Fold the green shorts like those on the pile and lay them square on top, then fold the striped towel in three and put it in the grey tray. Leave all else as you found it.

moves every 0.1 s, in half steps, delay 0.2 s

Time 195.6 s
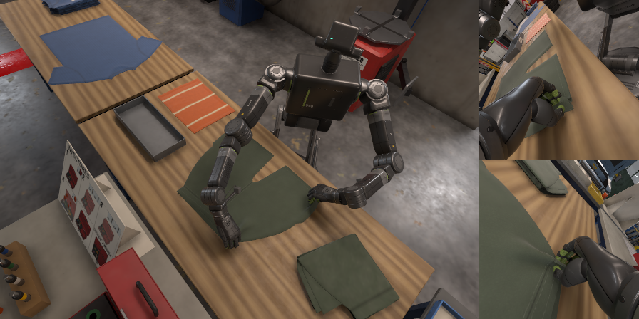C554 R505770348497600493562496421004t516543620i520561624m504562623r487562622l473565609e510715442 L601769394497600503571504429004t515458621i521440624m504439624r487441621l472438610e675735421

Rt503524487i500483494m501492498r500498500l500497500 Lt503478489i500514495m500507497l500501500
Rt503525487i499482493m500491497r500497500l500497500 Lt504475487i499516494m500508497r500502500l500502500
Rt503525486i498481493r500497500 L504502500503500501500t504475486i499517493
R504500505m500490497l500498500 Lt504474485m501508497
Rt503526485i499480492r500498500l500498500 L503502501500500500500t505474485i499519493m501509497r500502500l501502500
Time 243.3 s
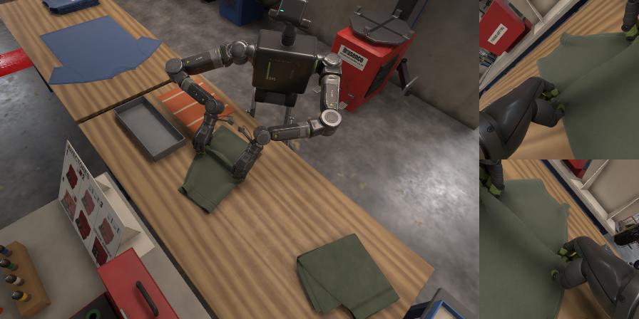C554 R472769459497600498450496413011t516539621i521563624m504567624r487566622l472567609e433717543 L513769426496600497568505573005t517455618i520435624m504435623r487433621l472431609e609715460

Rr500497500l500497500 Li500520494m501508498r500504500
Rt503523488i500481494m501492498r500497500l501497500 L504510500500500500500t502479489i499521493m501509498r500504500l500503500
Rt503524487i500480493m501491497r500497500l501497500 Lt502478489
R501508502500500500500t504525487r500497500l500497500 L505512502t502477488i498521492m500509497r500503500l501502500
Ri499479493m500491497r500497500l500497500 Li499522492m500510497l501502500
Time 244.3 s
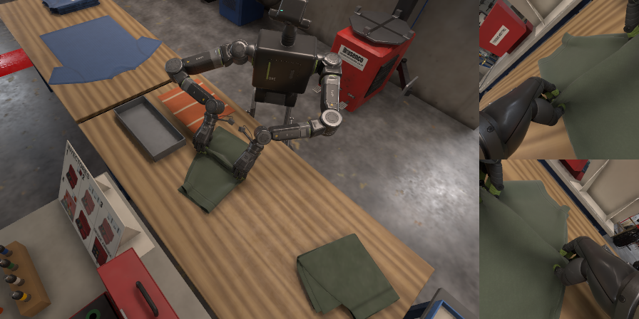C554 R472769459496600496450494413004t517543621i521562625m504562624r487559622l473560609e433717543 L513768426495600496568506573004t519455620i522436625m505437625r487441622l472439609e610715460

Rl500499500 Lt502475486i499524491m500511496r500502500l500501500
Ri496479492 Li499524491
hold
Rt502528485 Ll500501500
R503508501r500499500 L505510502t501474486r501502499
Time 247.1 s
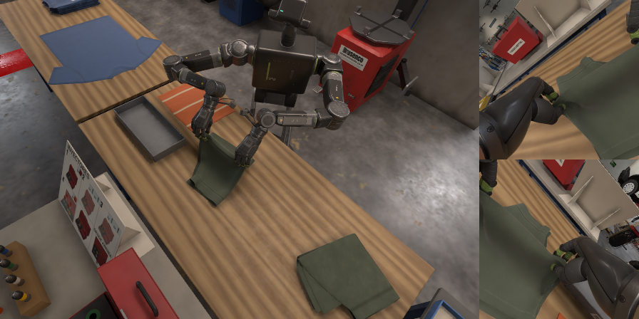C554 R472743459495600496449494414003t521542622i529560626m505560625r487554622l472555609e432710540 L514742426495600495567507574001t518455621i515438626m504441625r487446622l472444609e612701458

R497430499497502503500 L504432505497506503500
R503434503497500503500 L502436505i504526490m500510495e498464501
R503434503 L500438504498500501500e496462502
R503436503496500502500 L499436503496500502500
R503438503 L502438504
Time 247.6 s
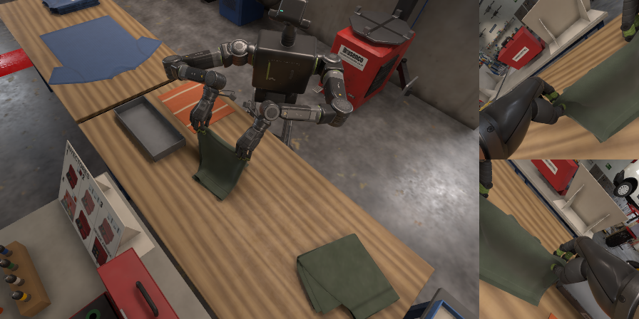C554 R471728459494600493448491415003t521542622i529560626m505560625r487554622l472555609e432706537 L514728426493600493569510571001t521455621i521437626m504441625r487446622l472444609e613693458

R503440501498500501500 L503438503499500503500r500501500
R502442499496500502500e504476485 L505440502499500503500l501501500
R501444497497498503500 L507444501497498503500
R501446488497494503500 L510446498497494503500
R502452475498490501500 L514450492499490503500
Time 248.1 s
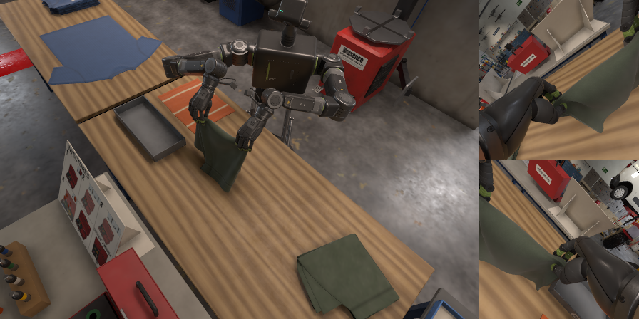C554 R471713458492599491448488415003t521542622i529560626m505560625r487554622l472555609e433701532 L515713426491599491569512571001t522455621i522437627m503442625r487447622l473445609e612686458

R505454461498486501500 L517454484498486501500
R503456453496484502500 L516458482496484502500
R503458448496480502500 L519460479496482502500
R503462446496480502500 L521464478496480502500i497527489e496470506
R502468445496478502500 L520468476496478502500
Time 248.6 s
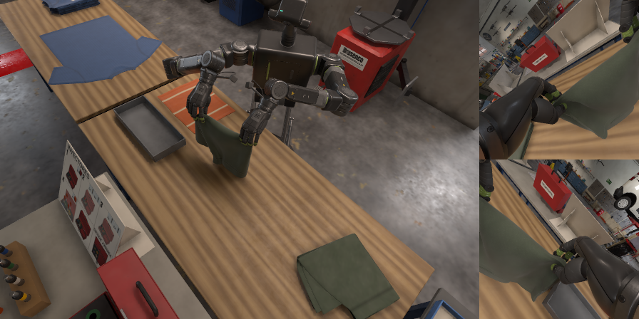C554 R471702448493599488460486409003t521542622i529559626m505560625r487554622l472555609e436699524 L518702422490599488559515579001t522455621i523437627m503442625r487447622l473445609e612681459

R502474440495476502500m500489495 L520472476497476503500t499470483
R501478434495476502500 L519480474498476501500
R502480429496476500500 L518482472498474501500
R503486429496474500500 L517484473496474502500m501510495
R508490429496474500500t499533481 L517488475496474502500r500501500
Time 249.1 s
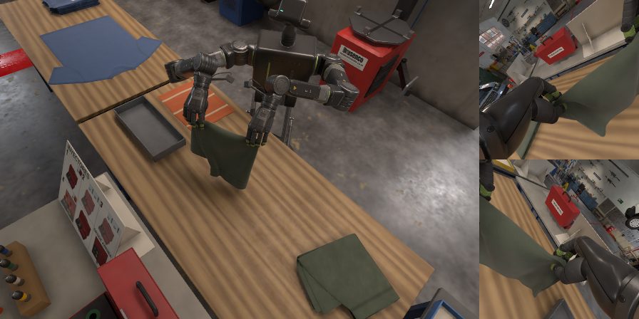C554 R471696431495599485480484403003t521542622i529559626m504559625r487554622l472555609e441698516 L522696415492599485541517589001t521455622i522437627m503442625r487447622l473445609e611675461

R509494431494476501500 L515492476496474500500
R509496431494476501500 L515494476496476500500
R507498431496476500500 L514496478496476500500
R510498432496476500500 L513496479496476502500m501511495
R510498439496478500500e532488464 L511496480496478502500t500470482
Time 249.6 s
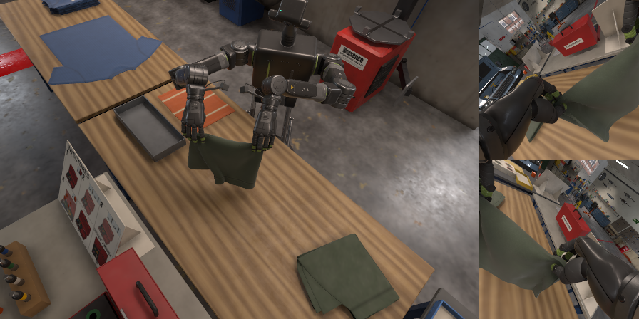C554 R472695412499598481502481402002t521542622i529559626m504559625r487553622l472555609e448697505 L526695408496598480520520596001t521455622i522437627m504442625r487447622l473445609e607674462

R512496442496480502500 L509498481496480500500
R509494450496482500500 L509498485497482499500i497528488l500501500
R509496457496484500500 L509496485497482499500
R508494464494486501500 L508496488496486502500
R507494471496488500500 L507496490496488500500
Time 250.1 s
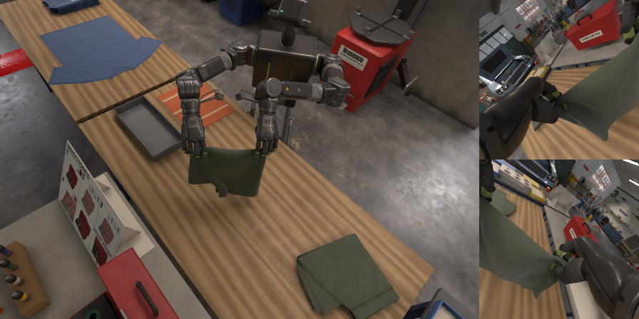C554 R474695397503598479519479404002t521542622i529559626m504559625r487553622l472555609e457694496 L528695402499597477503523597001t521455622i524437627m504441625r487447622l473446609e602673463

R506496484
hold
R502496504498500501500
R502496504
hold
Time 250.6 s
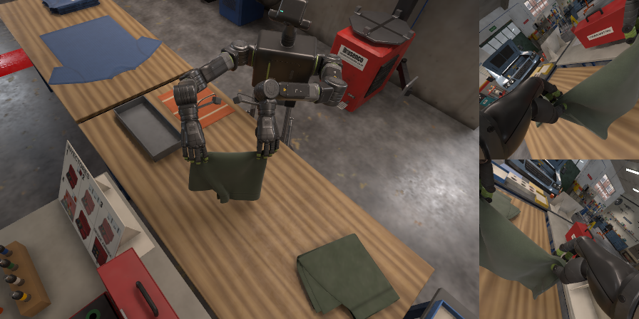C554 R475695393504597477524477406002t521542622i529559626m504559625r487553622l472555609e460693494 L528695401501597476497524597001t521455622i525437627m504441625r487447622l473446609e600673464

L503498501
R503496503
hold
L503496503
hold
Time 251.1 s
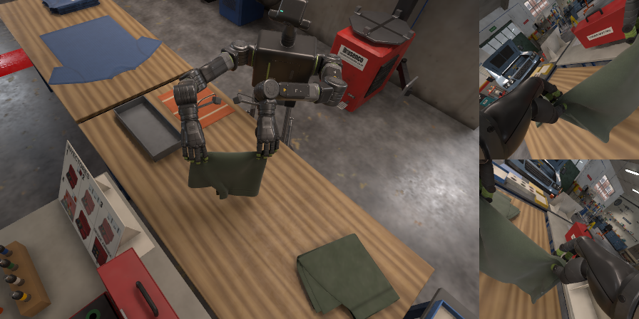C554 R475695393504597477524476406002t521542622i529559626m504559625r487553622l472555609e460693494 L528695400501597476498524597001t521455622i525437627m504441625r487447622l473446609e600673464

hold
hold
hold
hold
hold
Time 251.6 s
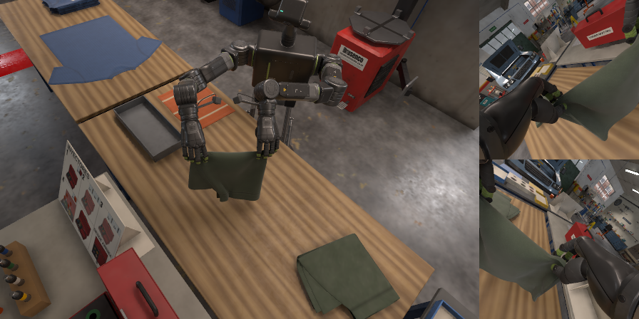C554 R475695393504597477524476406002t521542622i529559626m504559625r487553622l472555609e460693494 L528695400501597476498524597001t521455622i525437627m504441625r487447622l473446609e600673464

hold
hold
B503502501
B508507503
L504498500501500502500 B515513507
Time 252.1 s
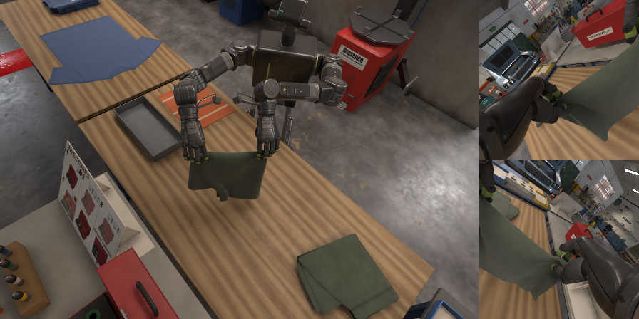C554 R475695393504597477524476406002t521542622i529559626m504559625r487553622l472555609e460693493 L528695400501597475498525597001t521455622i525437627m504441625r487447622l473446609e600673463

R509498496 B522519510
B529525512
B535531514
B539534517
B544538520
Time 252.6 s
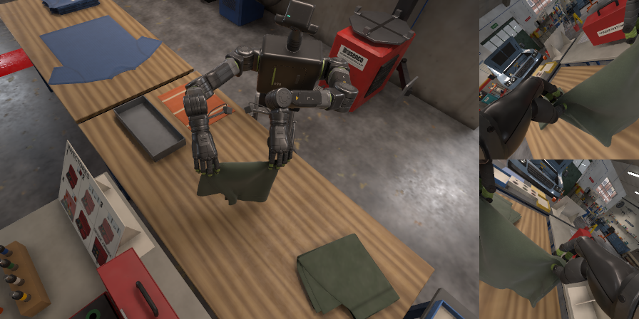C554 R490695375505597477528477407002t521542622i529559626m504559625r487553622l472555609e472693475 L543695385501597476494524597001t521455622i525437627m504441625r487447622l473446609e612673451

B547541521
B551545522
Rl500499500 B554547523
B554548523
B555549524
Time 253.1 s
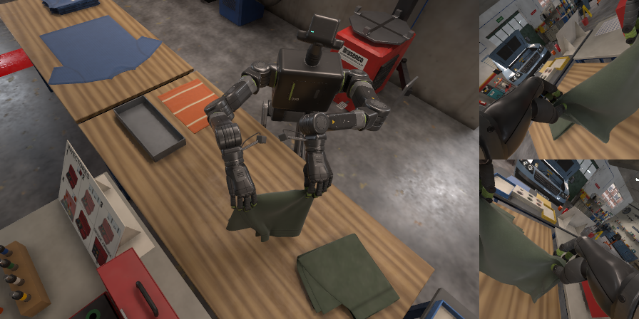C554 R522695342507597477535477409002t521542622i529559626m504559625r487553622l472555609e496693441 L574695356503597476487524596001t521455622i525437627m504441625r487447622l473446609e638673427

B554548524
B555548524
B552546522
Rr500499500 B549544521
B546541520
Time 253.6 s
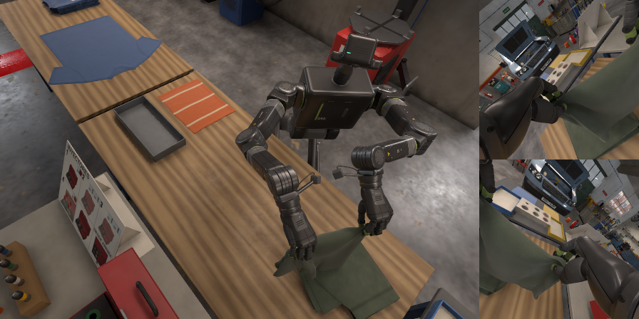C554 R561695307509597478542477412002t521542622i529559626m504559625r487553622l472554609e526693404 L612695325505597476478524595001t521455622i525437627m504441625r487447622l473446609e670673402

Lt500469482 B542536518
B536531516
B531527514
B525522511
B520517508
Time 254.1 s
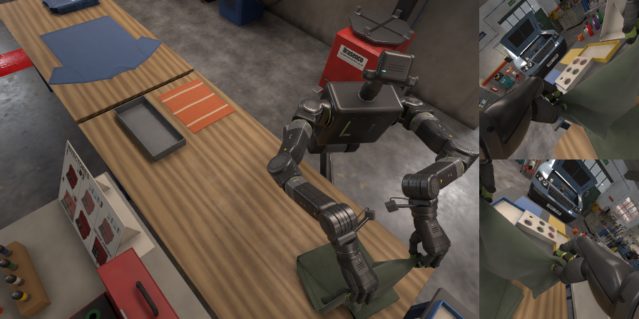C554 R592695284510597479548477415002t521542622i529559626m504559625r487553622l472554609e551693378 L641695305506597477473524593001t521455622i525438627m504441625r487447622l473446609e694673385

B512510505
B505504503
hold
hold
hold
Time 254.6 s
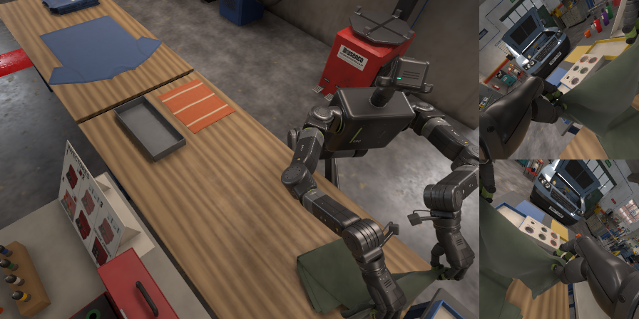C554 R600695278510597479549477416002t521542622i529559626m504559625r487553622l472554609e558693371 L650695300507597477471524593001t521455622i525438627m504441625r487447622l473446609e701673381

hold
hold
Lr500501499
hold
hold
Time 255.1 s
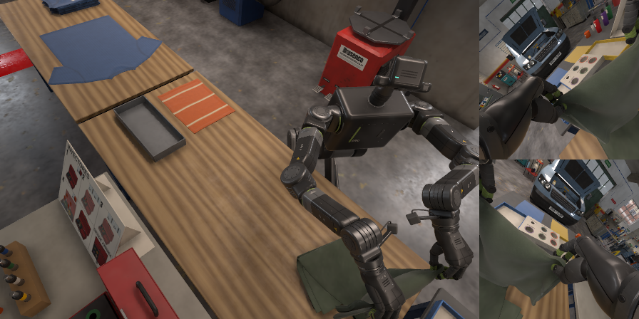C554 R600695278510597479549477416002t521542622i529559626m504559625r487553622l472554609e558693371 L649695300507597477471524593001t521455622i525438627m504441625r487447622l473446609e701673381

hold
hold
hold
hold
hold
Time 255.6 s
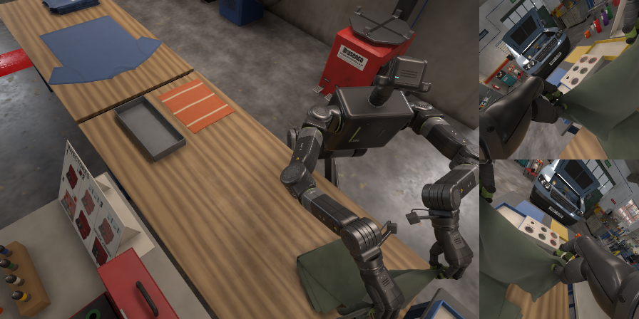C554 R600695278510597479549476416002t521542622i529559626m504559625r487553622l472554609e558693371 L649695300507597477471524593001t521455622i525438627m504441625r487447622l473446609e701673381

hold
hold
hold
hold
hold
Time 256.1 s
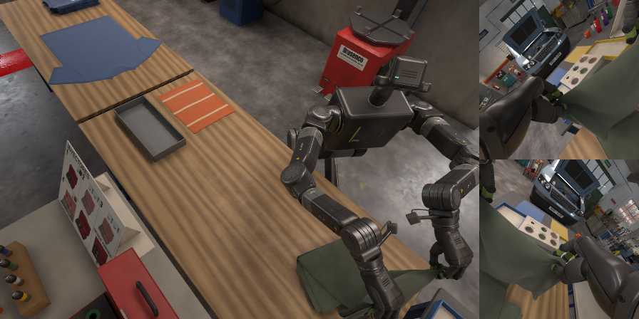C554 R600695278510597479549476416002t521542622i529559626m504559625r487553622l472554609e558693371 L649695300507597477471524593001t521455622i525438627m504441625r487447622l473446609e701673381

hold
hold
hold
hold
hold
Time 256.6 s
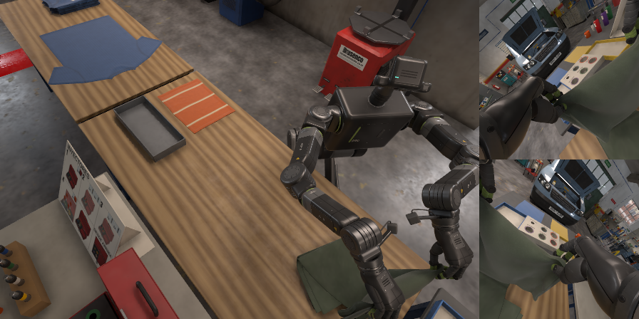C554 R600695278510597479549476416002t521542622i529559626m504559625r487553622l472554609e558693371 L649695300507597477471524593001t521455622i525438627m504441625r487447622l473446609e701673381

hold
hold
hold
hold
hold
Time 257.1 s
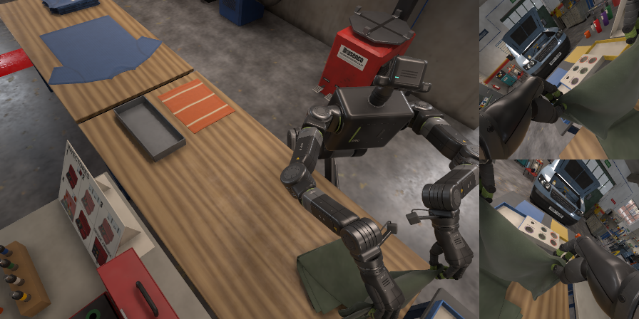C554 R600695278510597479549476416002t521542622i529559626m504559625r487553622l472554609e558693371 L649695300507597477471524593001t521455622i525438627m504441625r487447622l473446609e701673381

hold
hold
hold
hold
hold
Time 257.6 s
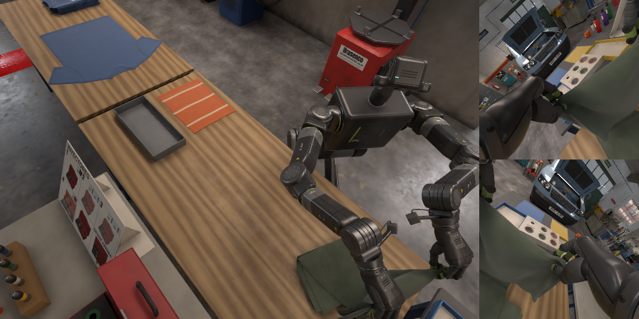C554 R600695278510597479549476416002t521542622i529559626m504559625r487553622l472554609e558693371 L649695300507597477471524593001t521455622i525438627m504441625r487447622l473446609e701673381

hold
R502496502 L502498502
R503500492498500498500 L505502491498500498500
R505504479496500499500 L509506481496500499500
R506510473494500497500 L511510474494500499500
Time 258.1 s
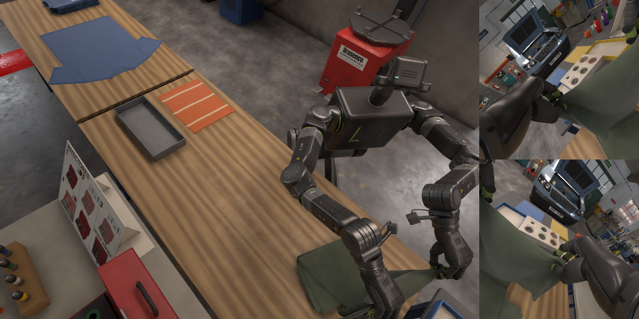C554 R600695277511597478549476416002t521542622i529559626m504559625r487553622l472554609e559693371 L649695300507597476471525593001t521455622i525438627m504441625r487447622l473446609e700673381

R507510475494500497500 L511510474492500499500
R503512479494502497500 L509512481492500497500
R504514483494502497500 L508512485492502497500
R505518489494500497500 L507516491494502497500
R503520494494500497500 L507520495494500499500
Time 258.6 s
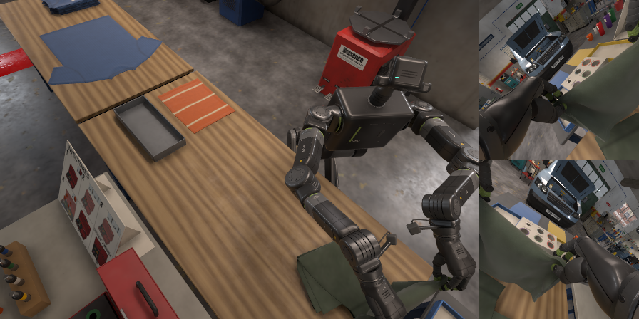C554 R601699270513596474548470417002t521542622i529559626m504559625r487553622l472554609e562694370 L651699293509595471472530591001t521455622i525438627m504441625r487447622l473446609e700676380

R502522498494500497500 L504526499494500499500
R502528502 L504530499494500499500
R503532504496500499500 L502534502496500499500
R503534504496500499500 L503534504496498499500
R501536506496500499500 L499534508e502514498
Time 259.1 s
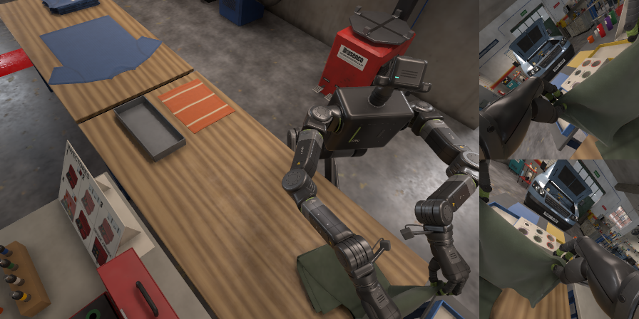C554 R602706269515594469547466419002t521542622i529559626m504559625r487553622l472554609e560701371 L652706291510594466473535590001t521455622i525437627m504441625r487447622l473446609e702681379

R499534508 L499530510498500500500
R494534515498500498500 L498530514498500500500
R491530519 L497532519498500500500
R491530523 L493530523
R491526525 L491524525498500498500
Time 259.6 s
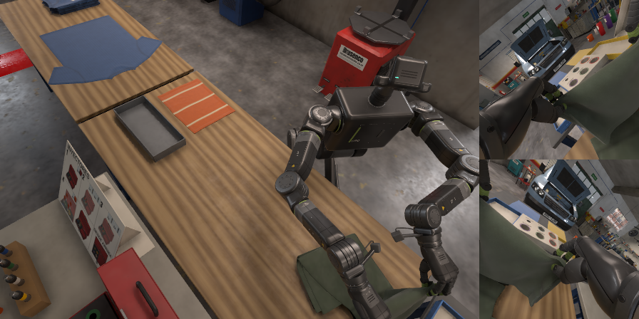C554 R600716271516593467546463419002t521542622i529559626m504559625r487553622l472554609e555709374 L651716294510593465473537589001t521455622i525437627m504441625r487447622l473446609e704685378

R490520528 L490520530
R488516530 L490518534500500500500
R487516534e467514523 L489516534
R487516536e463512527 L487516536
R487516538 L487516536
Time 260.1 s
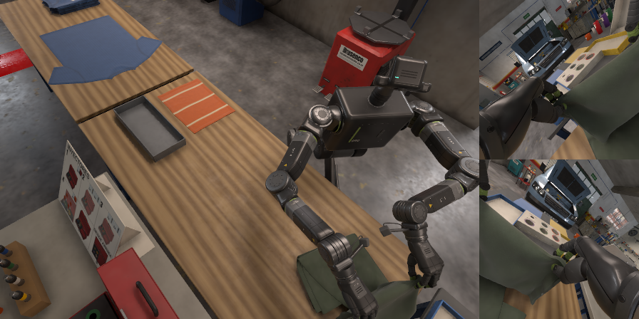C554 R597722278516593467546463419002t521542622i529559626m504559625r487553622l472554609e547714379 L648722301511593464473538589001t521455622i525437627m504441625r487447622l473446609e706688378

R489516536498500498500 L489516534
R489518534 L489518534e494502499
R486518532 L488518532498500500500
R491508521 L493510521
R497502510500498500500 L499504510
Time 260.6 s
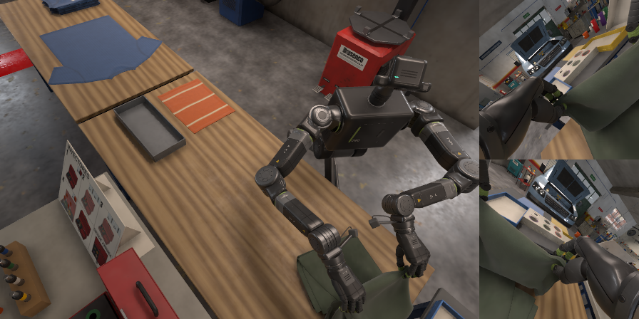C554 R594727286517593466546462420002t521542622i529559626m504559625r487553622l472554609e538718387 L644727309511592463473538588001t521455622i525437627m504441625r487447622l473446609e706689378

hold
hold
R502496502
hold
R499500508 L499500508
R493508521 L493508521
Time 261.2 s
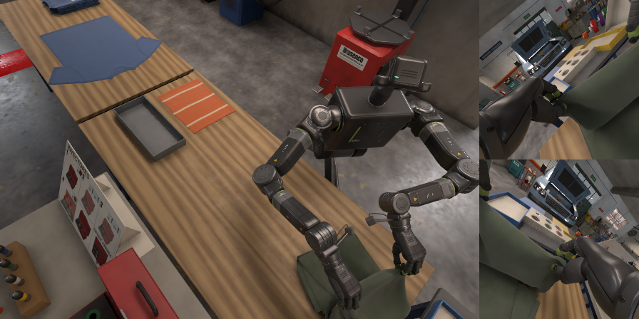C554 R593728287517593466546462420002t521542622i529559626m504559625r487553622l472554609e537718387 L644728310511592463473538588001t521455622i525437627m504441625r487447622l473446609e706690378

R488516532498500500500 L488516532
R487518536 L487520534498500498500
R489518534498500498500 L489520534
R490520532 L489522534
R490524532 L490524534
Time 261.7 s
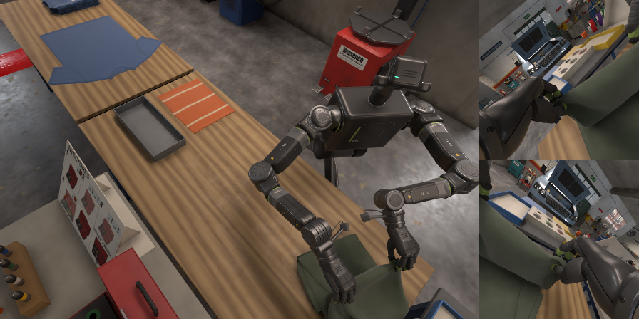C554 R590732293517592465546461420002t521542622i529559626m504559625r487553622l472554609e532721394 L641731316511592462474539588001t521455622i525437627m504441625r487447622l473446609e705692378

R490522532 L490524532498500500500
R488522532 L488524532e486510498
R490522532498500498500 L488522532
R490522530 L488520530498500498500
R490522530 L490520530e486534500
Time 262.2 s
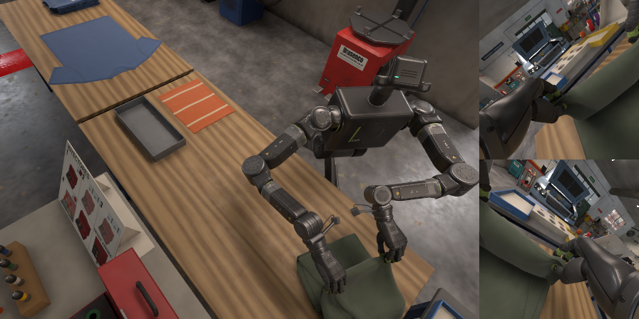C554 R587739301518592465546461420002t520542622i529559626m504559625r487553622l472554609e526722402 L638738324511592462474540588001t521455622i525437627m504441625r487447622l473446609e703696377

R490522528 L490520530e490548501
R490522528498500498500 L492520529498498500500e490552503
R490520528 L492520527e488542504
R490520530 L490522528498500498500
R490518528498500500500 L489522526
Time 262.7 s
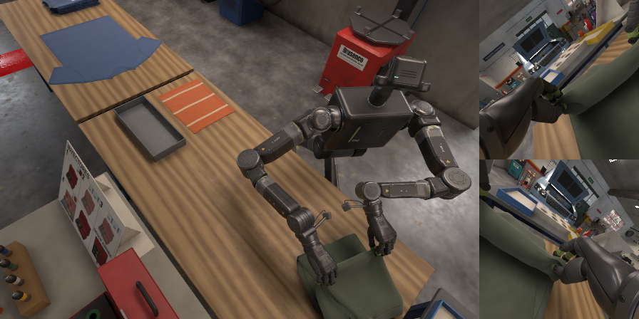C554 R584745307519591463545459421002t520542622i529559626m504559625r487553622l472554609e521722410 L635744331512591460473542587001t521455622i525437627m504441625r487447622l473446609e701706378

R492520527496498499500 L491520525496500501500e487536506
R491520525 L491520525496500501500e489544508
R491520525 L491520525
R491518525498500498500 L489520526498500498500
R491518525 L491518525496500499500e485532508
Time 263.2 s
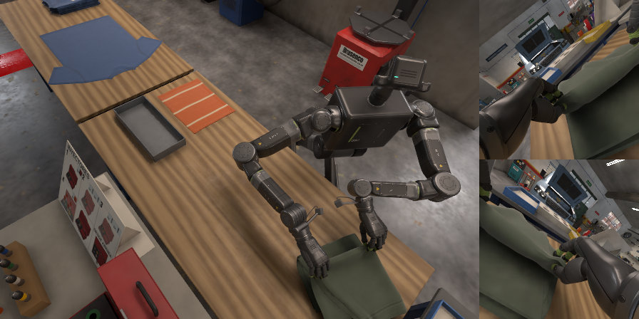C554 R582751314520590462545457422002t520542622i529559626m504559625r487553622l472554609e517720417 L632750337513590458474544586001t521455622i525437627m504441625r487447622l473446609e698714379

R491518525498500498500 L493516525e487542512
R491518523 L493516523498500500500e489540512
R491516523498500498500 L493516521496500499500e487530510
R491516523 L493516521e487530510
R495512519498500498500 L495512519e489524510
